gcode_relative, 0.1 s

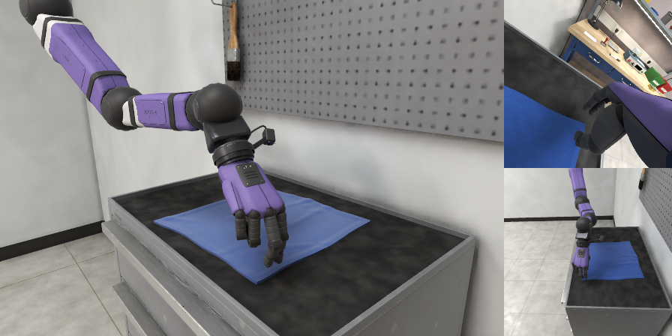R 706 110 51, -3 2 -100, 99 -16 -4, 41, tips 15 19 122, 24 75 123, 6 75 123, -9 32 78, -18 32 70. Base. Camera 1088 -210 321, -76 60 -27, 62 78 -2

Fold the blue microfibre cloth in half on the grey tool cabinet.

G91 G1 X0.0 Y0.0 Z0.0 A0.0 B0.0 C0.0 S40.9
